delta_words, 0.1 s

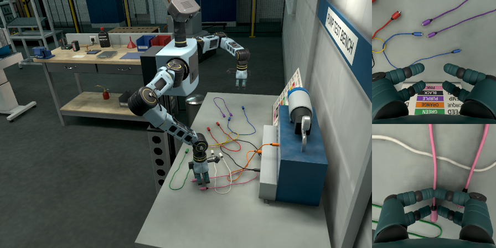R 13 914 1036, 0 100 0, 20 0 -98, 0, tips 19 -5 107, 19 6 107, -19 12 107, -19 -12 108. L 297 732 1658, 0 100 0, 26 0 97, 29, tips 19 23 109, 19 -23 110, -19 -23 110, -19 23 110. Base. Camera 917, -3 50 87, 100 6 0

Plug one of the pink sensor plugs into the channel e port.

R right 11 up 60 away 13 tipaway 0t500512490i500482482m500481483r500519483 L right 0 tipaway 0 open 1t500501499i500500500m500500500r500500500 B500500500
